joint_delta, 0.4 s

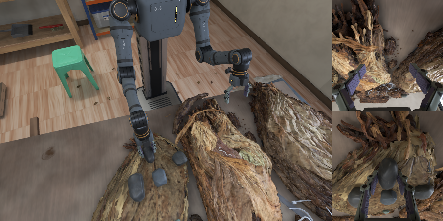R joints 36 11 69 11 -91 -6, 648 -301 59, 26 1 -97, -3 100 0, 47. L joints 28 0 102 -1 -109 0, 591 216 161, 37 0 -93, 0 100 0, 106. Torso joints 647. Camera 955 -349 896, -50 22 -84, 39 92 2

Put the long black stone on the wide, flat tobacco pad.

R498500498499504500519 L501500499500500500500
